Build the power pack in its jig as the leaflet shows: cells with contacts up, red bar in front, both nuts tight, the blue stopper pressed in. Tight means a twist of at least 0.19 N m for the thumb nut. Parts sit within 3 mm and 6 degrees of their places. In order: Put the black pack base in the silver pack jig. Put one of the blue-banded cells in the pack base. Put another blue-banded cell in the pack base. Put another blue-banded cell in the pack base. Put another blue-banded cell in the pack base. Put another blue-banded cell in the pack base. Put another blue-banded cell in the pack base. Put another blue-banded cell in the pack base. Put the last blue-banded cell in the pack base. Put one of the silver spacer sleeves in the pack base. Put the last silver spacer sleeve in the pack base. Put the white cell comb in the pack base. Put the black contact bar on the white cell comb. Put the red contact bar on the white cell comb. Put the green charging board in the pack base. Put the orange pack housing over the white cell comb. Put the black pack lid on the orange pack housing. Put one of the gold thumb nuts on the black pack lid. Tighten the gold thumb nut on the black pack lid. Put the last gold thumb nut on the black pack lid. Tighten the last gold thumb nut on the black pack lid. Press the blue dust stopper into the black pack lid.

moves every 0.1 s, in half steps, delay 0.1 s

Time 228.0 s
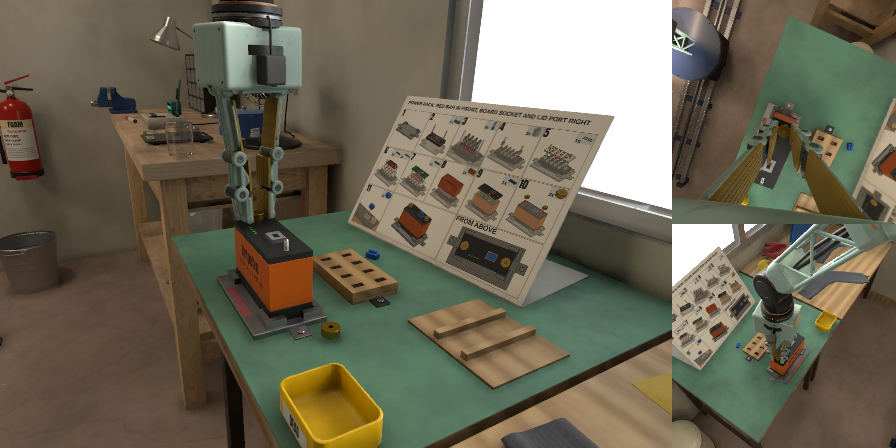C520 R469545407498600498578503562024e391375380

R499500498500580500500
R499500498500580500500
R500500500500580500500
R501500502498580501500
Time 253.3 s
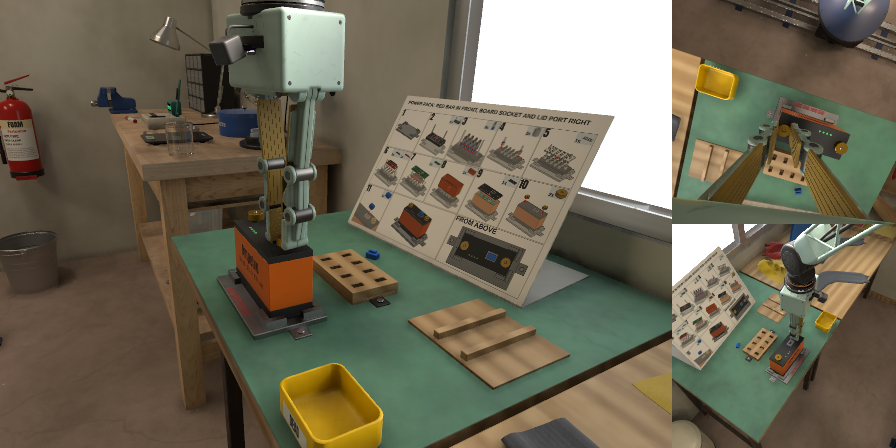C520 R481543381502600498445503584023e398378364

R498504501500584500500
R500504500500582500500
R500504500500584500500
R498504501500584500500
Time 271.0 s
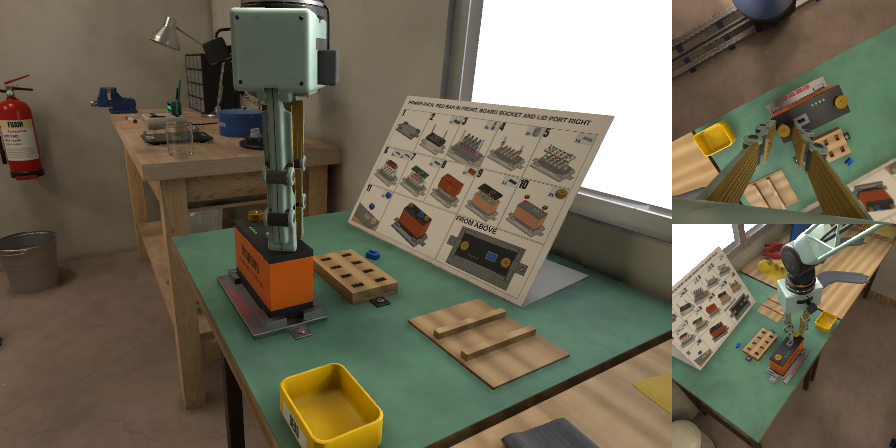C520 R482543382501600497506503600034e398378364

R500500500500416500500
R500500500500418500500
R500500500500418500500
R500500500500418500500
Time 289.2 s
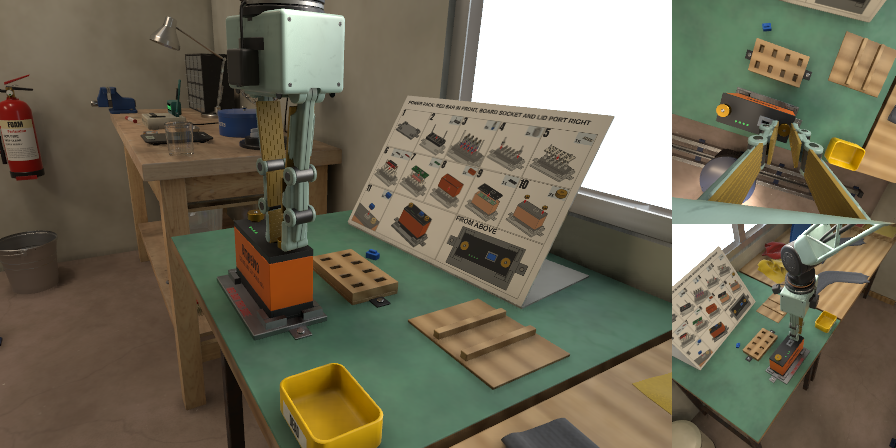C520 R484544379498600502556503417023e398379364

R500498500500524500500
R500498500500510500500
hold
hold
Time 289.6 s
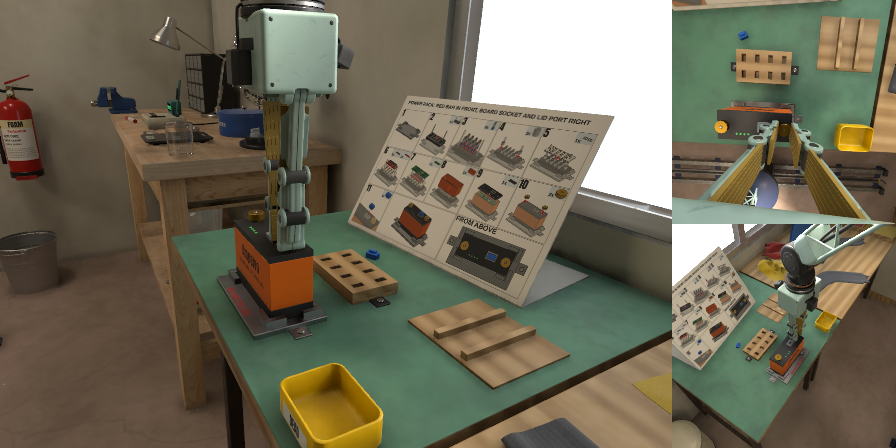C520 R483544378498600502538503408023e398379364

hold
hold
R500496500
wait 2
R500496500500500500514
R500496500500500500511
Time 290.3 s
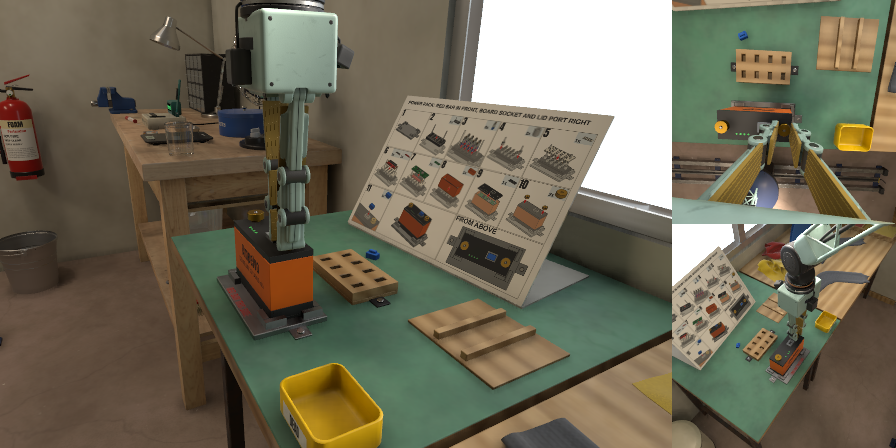C520 R483544378498600502538503408023e398379364

hold
hold
R500500500
hold
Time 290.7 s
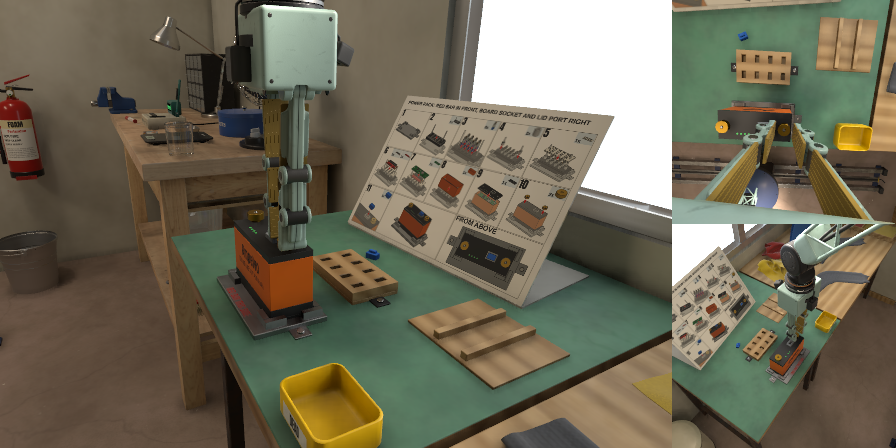C520 R483543378498600502538503408034e398378364

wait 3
R500502500
hold
R500502500
hold
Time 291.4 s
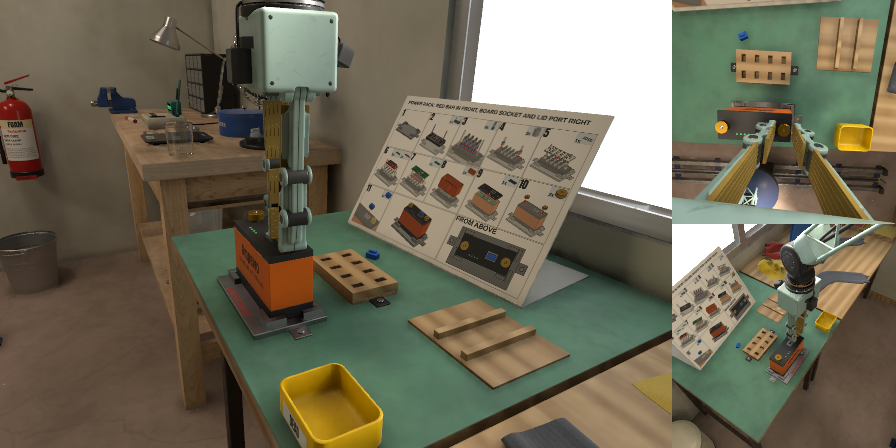C520 R483543378498600502538503408034e398378364

hold
R500500500500488500500
R500500500500472500500
R500500500500454500500
R498500501500442500500
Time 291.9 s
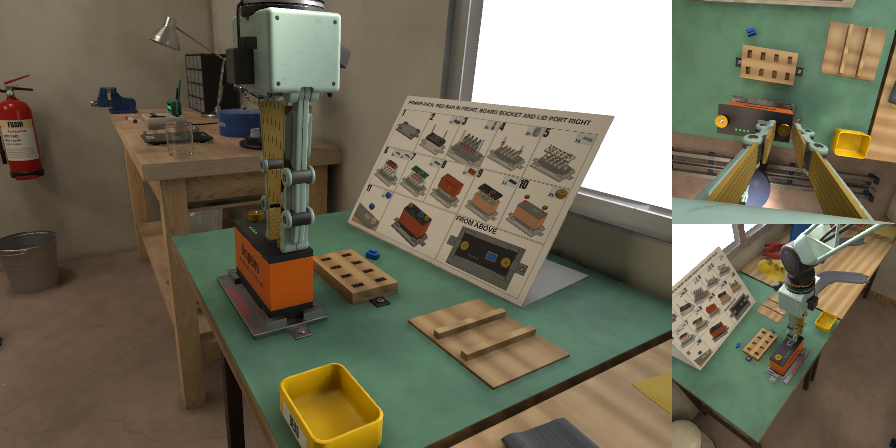C520 R484544379498600502551503414034e398379364

R498500501500430500500
R500500500500422500500
R500500500500418500500
R500500500501418502500
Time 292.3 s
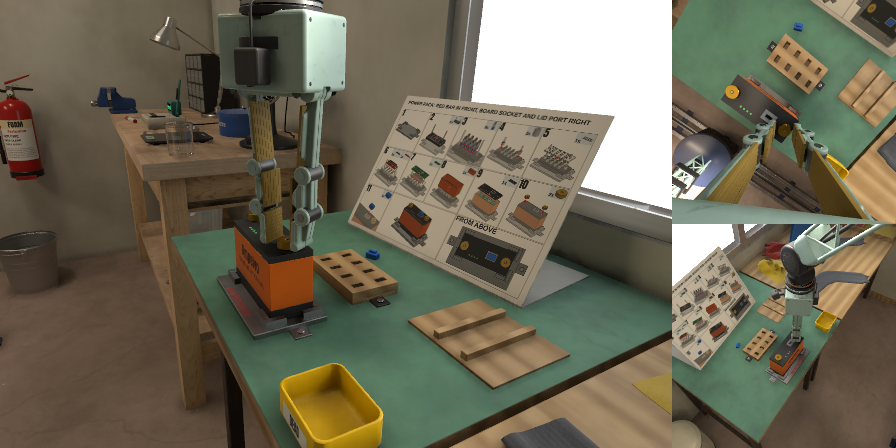C520 R484543379497600501588503452034e398378364

R500498500501418502500
R502500499500418500500
R499500498500416500500
R500500500500416500500
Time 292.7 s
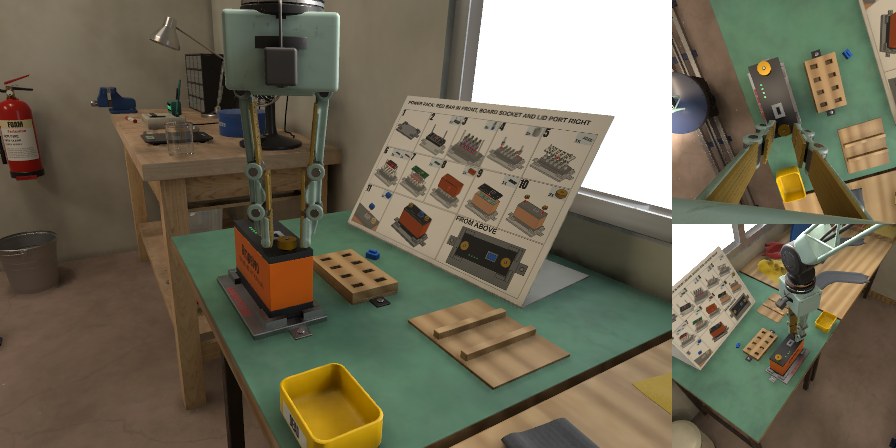C520 R484543380497600499599503511034e398378364

R500500500500418500500
R500500500500418500500
R500500500500418500500
R500500500500418500500
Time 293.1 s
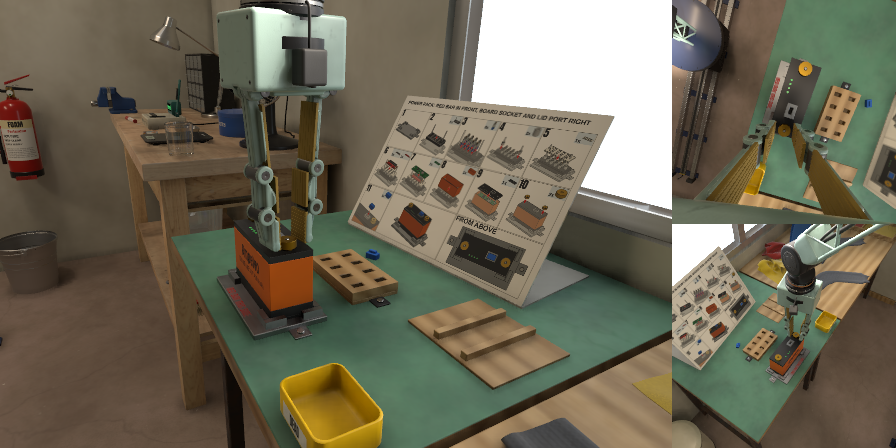C520 R483543381498600497574503567034e398378364

R500500500500418500500
R500502500500416500500
R500502500500416500500
R500500500500418500500
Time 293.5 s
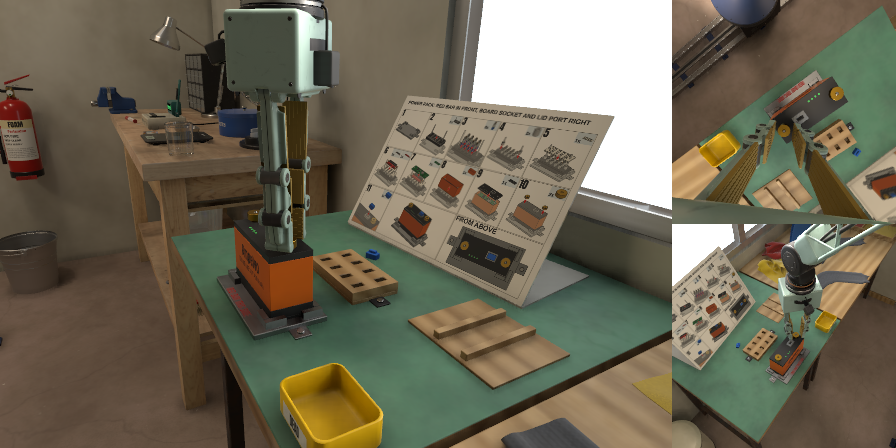C520 R482544382500600497521503598034e398378364

R500498500500418500500
R500500500500418500500
R500500500500418500500
R502500499500418500500
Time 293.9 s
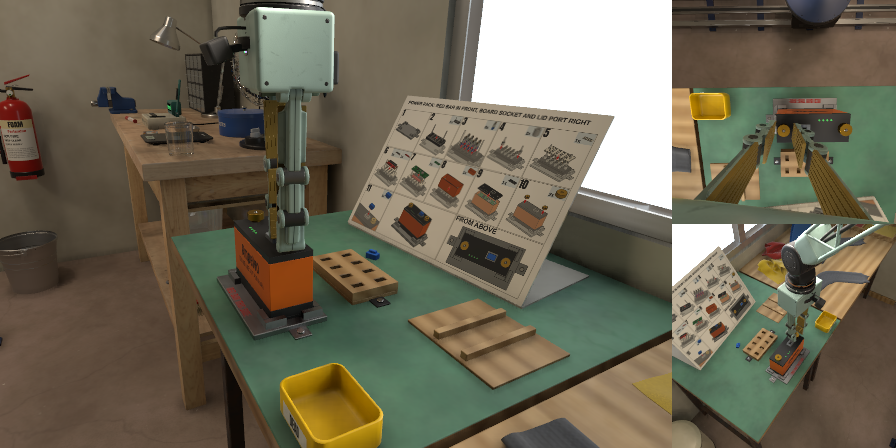C520 R481543381502600498461503592034e398378364

R502500499500416500500
R500500500500416500500
R500502500500418500500
R500500500500418500500
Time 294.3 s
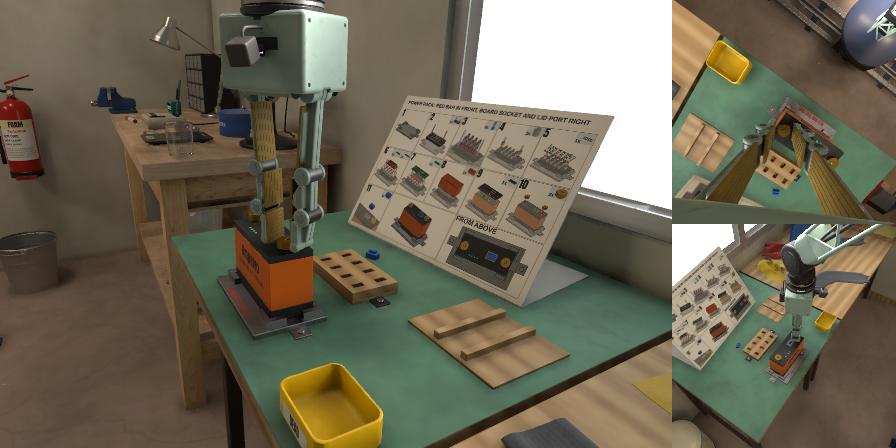C520 R481544380503600499414503552034e398378364

R500500500500416500500
R500500500500416500500
R500500500500418500500
R501500502500418500500
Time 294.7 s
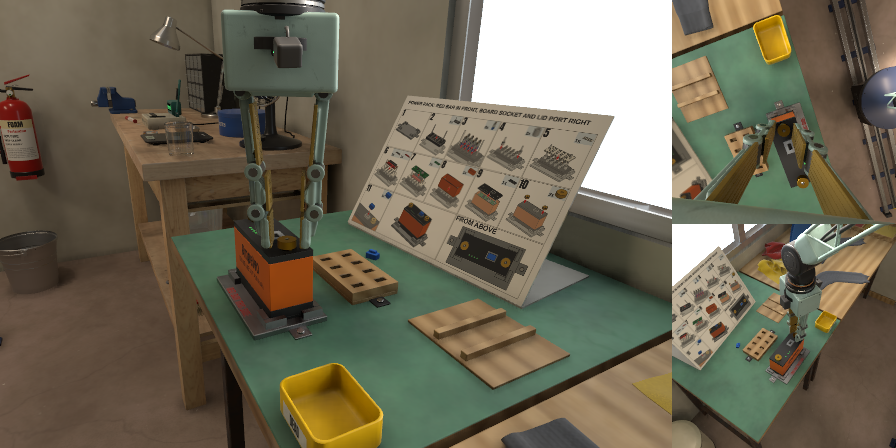C520 R481544379503600501400503492034e398379364

R499500503500418500500
R500500500500418500500
R499500498500418500500
R500500500500418500500
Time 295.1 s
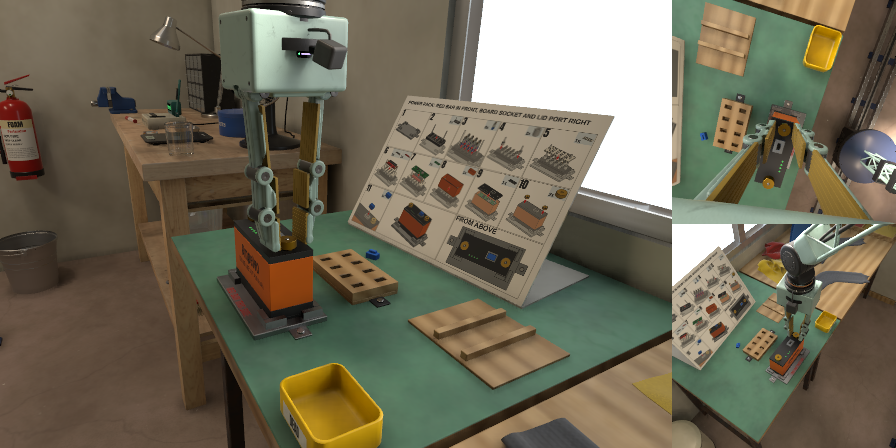C520 R481544379502600502423503436034e399379364

R500500500500418500500
R500500500500424500500
R500500500500432500500
R500498500500448500500
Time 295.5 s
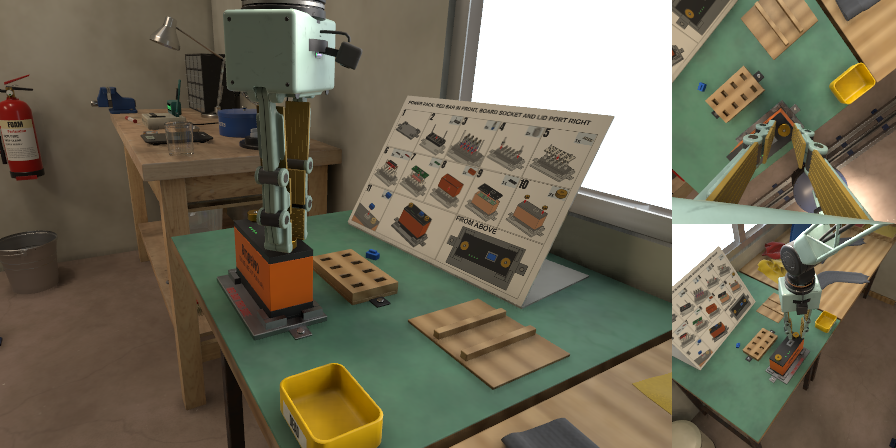C520 R482544378500600503471503404034e398379364

R500500500500462500500
R500500500500478500500
R500500500
hold
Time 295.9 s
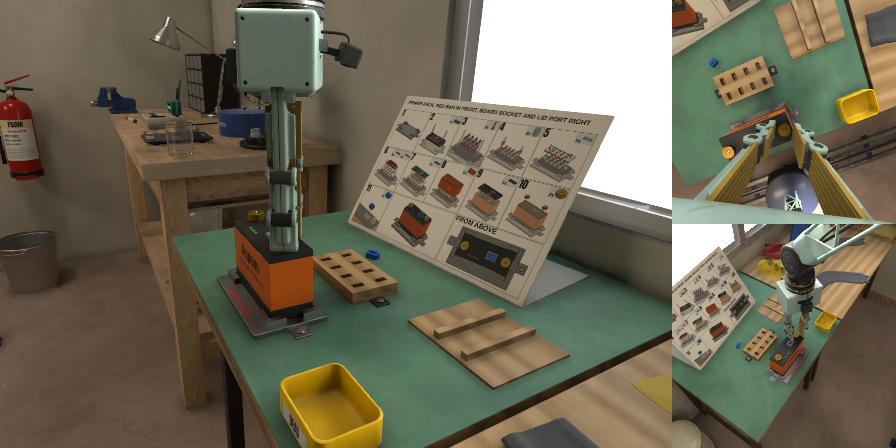C520 R483544378499600503496503400034e398379364

hold
R500500500502500499476
hold
R500500500500500500500
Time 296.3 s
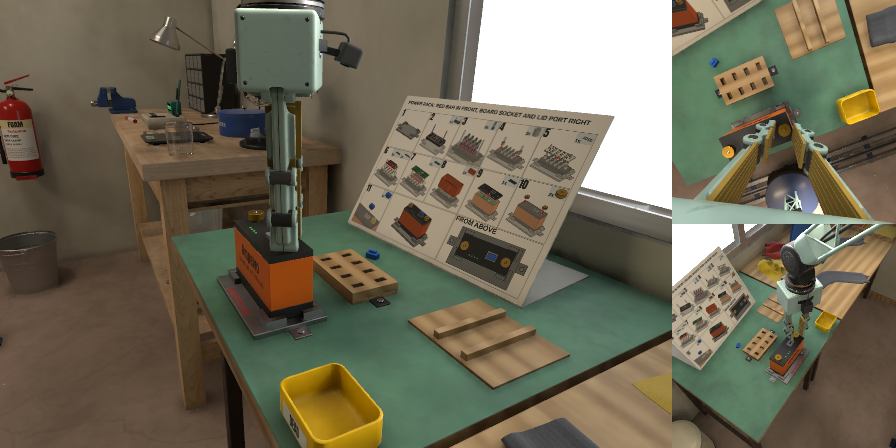C520 R483543378500600503496503400034e398378364

hold
hold
hold
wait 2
R500500500500514500500
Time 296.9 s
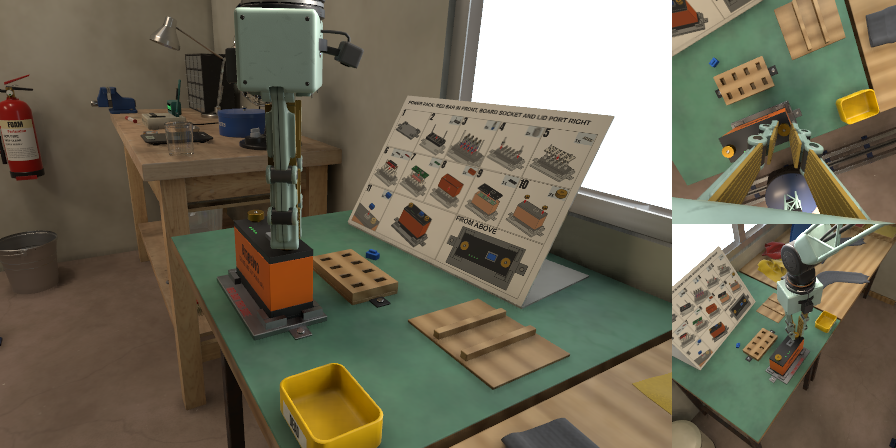C520 R483543378500600503496503400023e398378364

R500500500500528500500
R500500500500544500500
R500500500500556500500
R500500500500568500500
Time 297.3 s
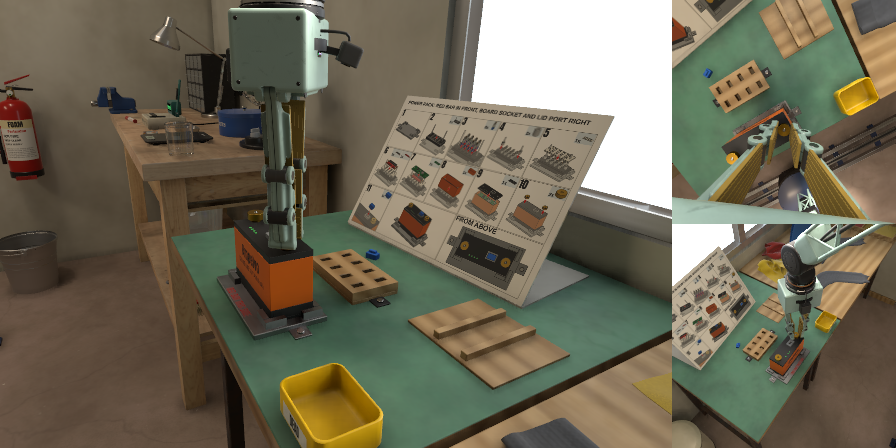C520 R482543378500600503477503403023e398378364

R500500500500574500500
R500500500500576500500
R500500500500576500500
R500500500500578500500
